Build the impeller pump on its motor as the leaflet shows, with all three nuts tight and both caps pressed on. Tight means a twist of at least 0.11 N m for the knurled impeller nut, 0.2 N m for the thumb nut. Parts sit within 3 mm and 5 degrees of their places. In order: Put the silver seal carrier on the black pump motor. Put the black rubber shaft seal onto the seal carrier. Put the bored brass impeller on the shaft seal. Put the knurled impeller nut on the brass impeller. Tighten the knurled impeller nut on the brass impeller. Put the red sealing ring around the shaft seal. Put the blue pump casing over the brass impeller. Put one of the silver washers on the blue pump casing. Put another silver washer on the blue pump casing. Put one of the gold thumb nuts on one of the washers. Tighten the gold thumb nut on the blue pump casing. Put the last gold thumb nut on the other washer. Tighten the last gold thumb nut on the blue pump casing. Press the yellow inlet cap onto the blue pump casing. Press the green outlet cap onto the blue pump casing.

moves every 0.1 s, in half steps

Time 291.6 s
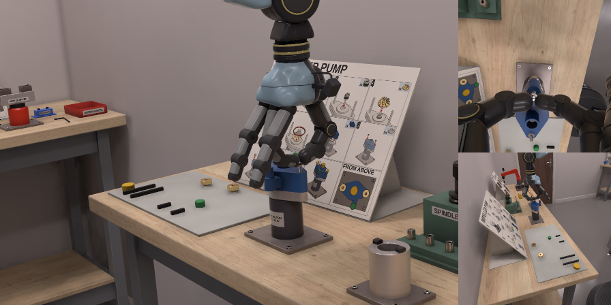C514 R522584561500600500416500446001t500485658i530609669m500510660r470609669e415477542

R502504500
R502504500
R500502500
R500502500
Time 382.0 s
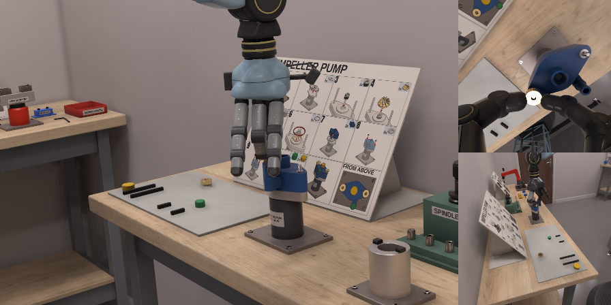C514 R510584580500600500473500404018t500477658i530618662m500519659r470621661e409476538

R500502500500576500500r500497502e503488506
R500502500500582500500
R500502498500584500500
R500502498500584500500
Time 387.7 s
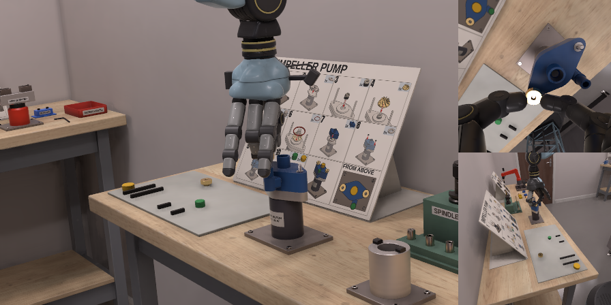C514 R510584580500600500459500409017t500478657i530615664m500518659r470616664e410475538

R502502498500584500500
R500502500500584500500r500499501
R500502500500584500500m500496499
R502502500500586500500r500499501e505482512
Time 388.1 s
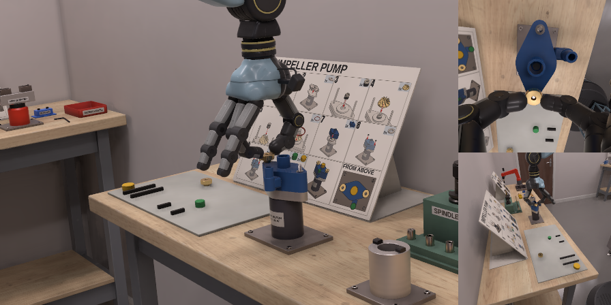C514 R510584580500600500414500450017t500478658i530614666m500518659r470614666e411470540

R502502498500588500500i500499501r500498501
R502502500500588500500i500498501r500498501
R502502500500586500500i500497502m500495498r500498501
R500502502500570500500t500504499i500497502m500494498r500498502
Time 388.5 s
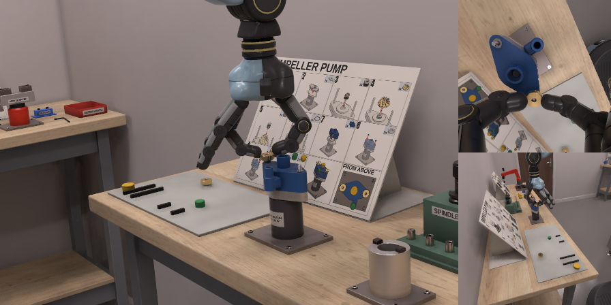C514 R510584580500600500401500511017t500478657i530611667m500519659r470611667e412465543

R500502504500550500500t500504498i500497502m500493497r500497502
R502502504500526500500i500497502r500496502
Ri500496502m500492497r500496502
Rt500504498i500496502r500497502
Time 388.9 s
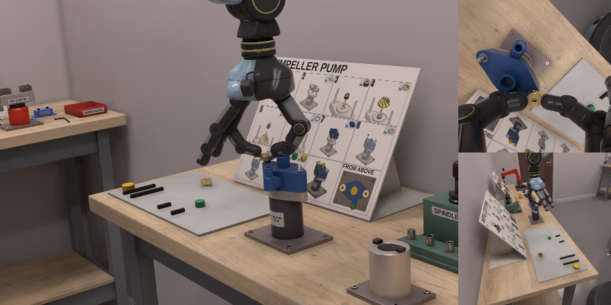C514 R510584580500600500406500535017t500478657i530607670m500519659r470607670e412463545

Rt500505498i500496502m500491496r500497502
Rt500504498m500492497
Rt500502499i500501500m500497499r500500499
Rt500499500i500502499m500500501r500502499
Rm500501500
Rt500498500m500501500
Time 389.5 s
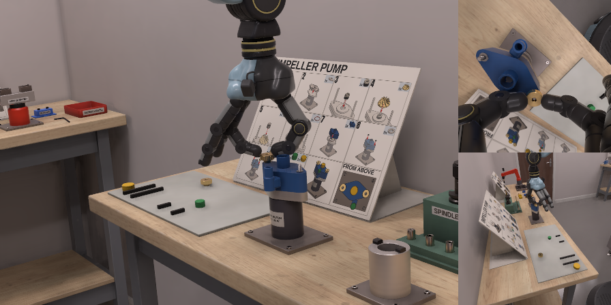C514 R510584580500600500406500534018t500478657i530606670m500519659r470607670e413463545

Rt500498500m500502500
Rt500497500m500503500
Rt500497500m500504500
Ri500502499r500502498
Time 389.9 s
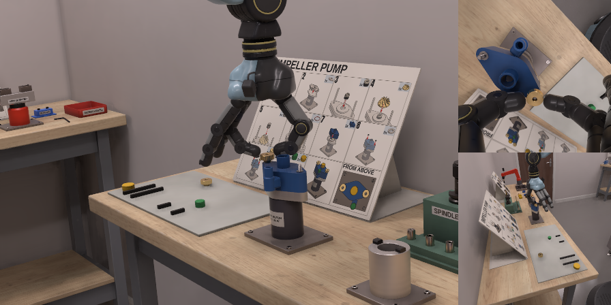C514 R510585580500600500406500534024t500475657i530606670m500523659r470607670e413463545

Ri500510493r500510493
R498500500500498500500i500513491m500501501r500513491
R498500500500478500500i500513491r500511492
R500500500500454500500i500509493r500508494e495520486
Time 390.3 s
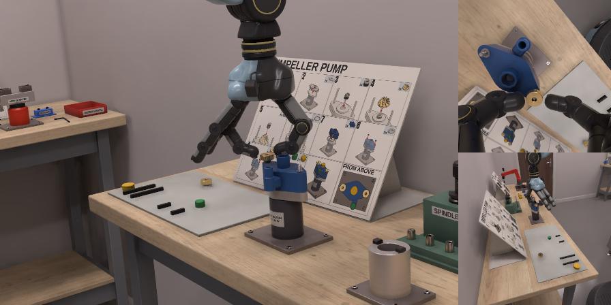C514 R510585580500600500403500524027t500474657i530621660m500524660r470619661e412464545

R500500500500432500500i500505496r500506495
R500500500500420500500
R498500500500414500500i500501499
R500500500500414500500
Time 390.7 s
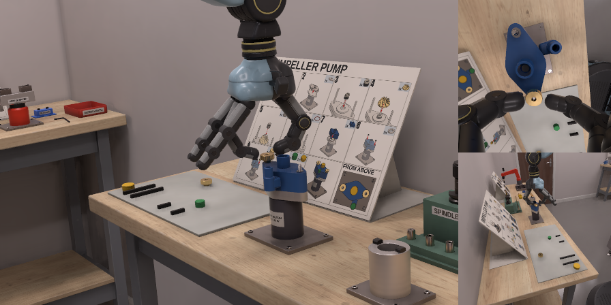C514 R510585580500600500406500466027t500474657i530623658m500524660r470624657e411469541

R500500500500414500500i500501499
R500498500500414500500i500503497
R498500500500416500500e493526487
R500500500500418500500
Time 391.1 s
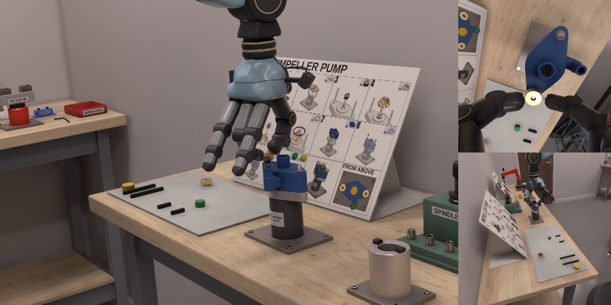C514 R510584580500600500444500417027t500474657i530622659m500524660r470624657e410473539

R500500500500418500500
R500500500500426500500
R500502500500442500500
R500500500500464500500
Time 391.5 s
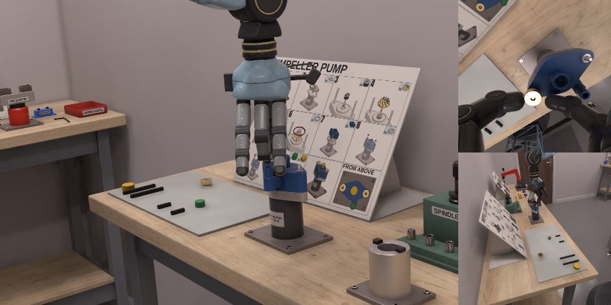C514 R510585580500600500490500401027t500474657i530622659m500524660r470624657e409477537

hold
hold
R500500500
R500500500500500500500
hold
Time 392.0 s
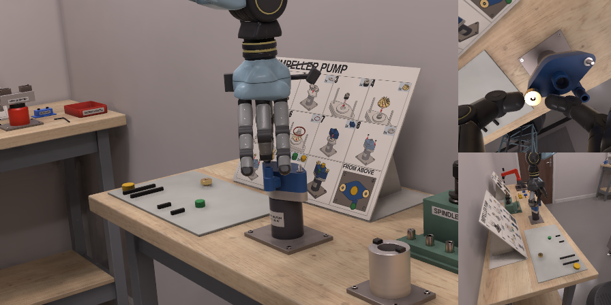C514 R510585580500600500493500400027t500474657i530622659m500524660r470624657e409477537

hold
Rt500503501i500502498m500496500
Rt500505501m500495500
Rm500495500
R500500500t500499500i500503497m500495500
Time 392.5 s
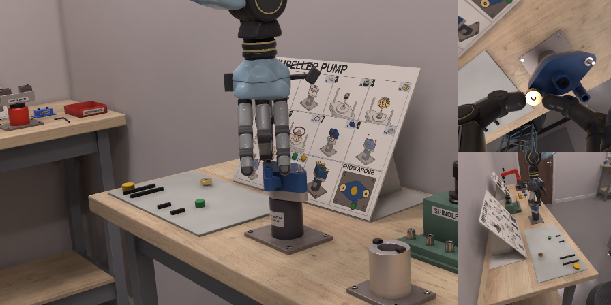C514 R510584580500600500493500400020t500477659i530621660m500520660r470624657e409477537

Rt500500499i500503497m500498499r500499501
Rt500502498i500501499m500496498r500496504
R500500500500514500500i500499500m500497498r500493506
R500500500500536500500t500504498i500499501m500496498r500494505
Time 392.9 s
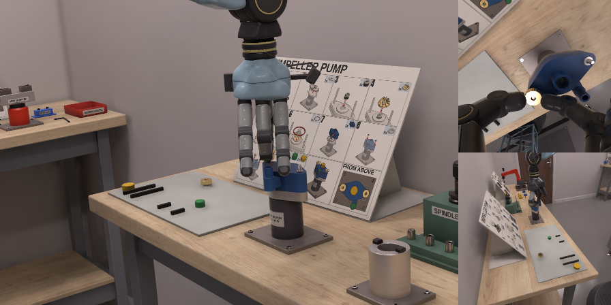C514 R510585580500600500489500401019t500476658i530619662m500518660r470621660e409477537

R500500500500560500500r500497502e500490504
R500500502500574500500r500497502
R498502502500582500500t500503499i500501499r500496503
R498502502500584500500r500496503
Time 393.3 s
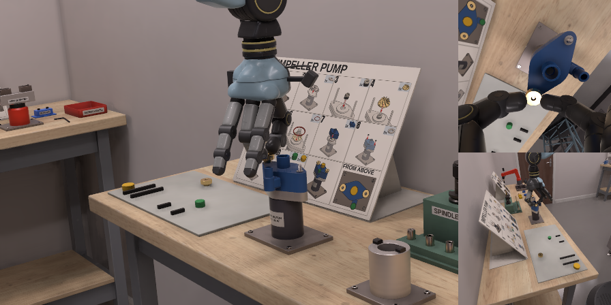C514 R510584580500600500443500418018t500477657i530619662m500518659r470616664e410474539

R500502500500584500500t500504499i500499501m500495499r500496503e505482508
R502502500500584500500i500497502r500496503
R500502500500586500500t500504499i500496503m500494498r500496503
R500502502500588500500
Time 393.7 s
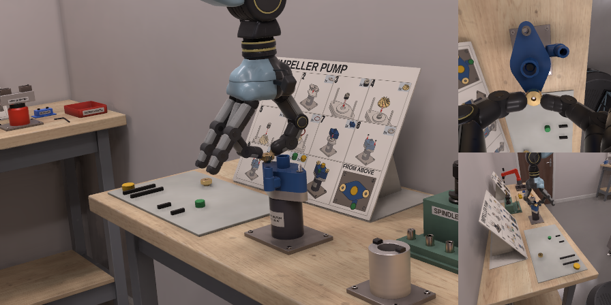C514 R510584580500600500406500467017t500478658i530616665m500518659r470611668e411469541

R500502502500588500500t500505498i500495503m500492497r500497502e507482513
R500504500500582500500
R502504502500566500500t500506497i500494504m500491496r500497502
R502504502500546502500i500493504m500490496r500497502
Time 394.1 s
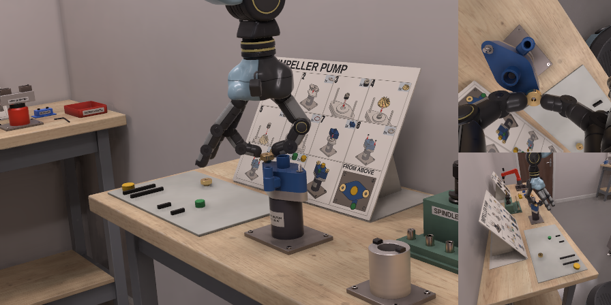C514 R510584580501600500403500525017t500478658i530610668m500518659r470608670e412465544

R502504502500522502500t500507497i500492505r500497502
R502504502500506500500i500493504m500489495r500497502
Ri500494503m500488495r500497501
Rt500508496i500495502m500487494r500497501
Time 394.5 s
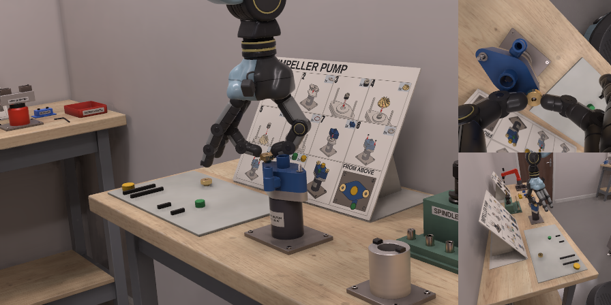C514 R510584580500600500406500534017t500478658i530600674m500518659r470603672e412464544

R502504502500500500500t500506497i500498501m500491496r500499501
Rt500502499i500502499m500497499r500502500
Rt500499500i500503499m500501500r500502499
hold
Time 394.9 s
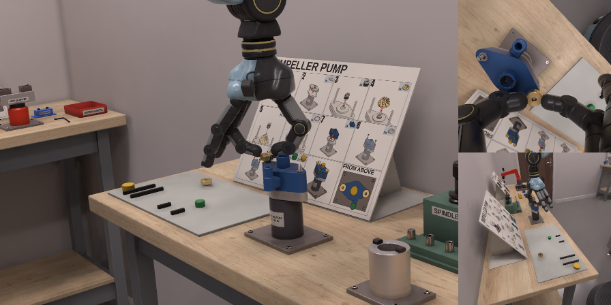C514 R510584580500600500406500535017t500478657i530602673m500519659r470604673e413464545

Rt500498500r500503498
Rt500498500m500501500r500503498
Rt500496500m500504501r500506496
Rm500505501
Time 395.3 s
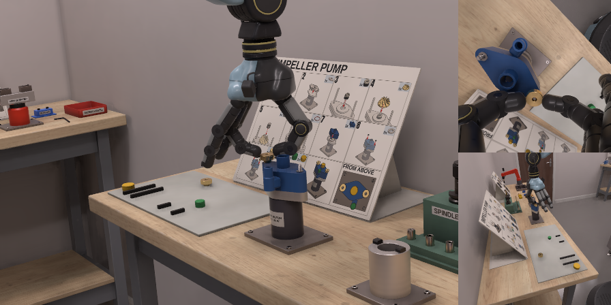C514 R510585580500600500406500535023t500475657i530602673m500521659r470603673e413464545

Rr500504497
Ri500509495r500506496
R500498500500494500500i500515490r500513491
R500498500500472500500i500515490
